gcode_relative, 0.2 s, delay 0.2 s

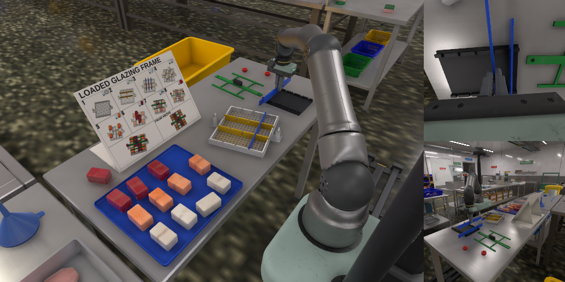R 491 -524 75, 1 0 -100, 100 2 1, 3. Base. Camera -8 547 749, 48 -58 -65, -78 -63 -1

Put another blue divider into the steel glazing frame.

G91 G1 X0.5 Y44.3 Z3.4 A-0.2 B-0.1 C2.9 S0.0
